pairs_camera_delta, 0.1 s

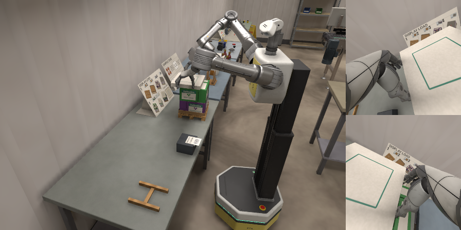R 152 -322 1810, -4 91 41, -92 -19 35, 95, tips 10 -3 134, 24 108 136, 7 107 135, -11 105 132. L 92 -205 1622, 4 79 61, 98 8 -16, 90, tips 10 -1 134, 23 -110 135, 6 -105 135, -12 -105 132. Base. Camera 986, 0 -86 -51

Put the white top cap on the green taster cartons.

R: position x=-1 y=+1 z=-4 rotation rx=-0.1 ry=+0.4 rz=+0.2 grip=-3 thumb thumb_x=+0 thumb_y=+2 thumb_z=+0 index index_x=+1 index_y=-2 index_z=+0 middle middle_x=+0 middle_y=+0 middle_z=+0 ring ring_x=+0 ring_y=+0 ring_z=+0 | L: position x=+1 y=-1 z=+1 rotation rx=+0.1 ry=+0.0 rz=+0.0 thumb thumb_x=-1 thumb_y=+0 thumb_z=+0 index index_x=+2 index_y=+0 index_z=+1 middle middle_x=+0 middle_y=+0 middle_z=+0 ring ring_x=+0 ring_y=+0 ring_z=+0 | base forward=-17 left=-43 turn_left=+1.0
